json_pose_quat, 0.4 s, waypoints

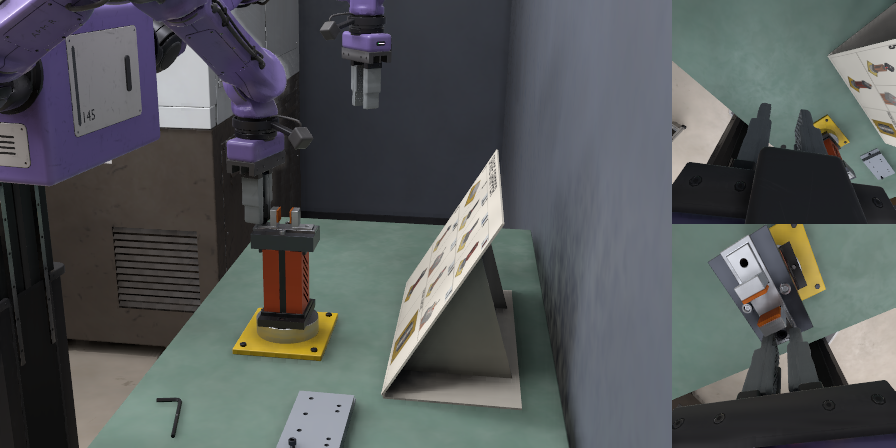R 373 6 204, 0 0 -100, -15 -99 0, 14. L 459 338 331, 0 0 -100, 72 -69 0, 28. Base. Camera 838 -1147 593, -27 91 -31, 96 28 0
{"right": {"position": [0.373, 0.006, 0.204], "rotation": [0.002, 0.997, -0.077, -0.002], "gripper": 0.014}, "left": {"position": [0.459, 0.338, 0.331], "rotation": [0.001, 0.919, 0.393, -0.002], "gripper": 0.028}, "base": [0.000, 0.000, 0.000]}

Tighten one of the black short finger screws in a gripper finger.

{"right": {"position": [0.376, -0.004, 0.204], "rotation": [-0.001, 0.927, 0.375, 0.000]}}
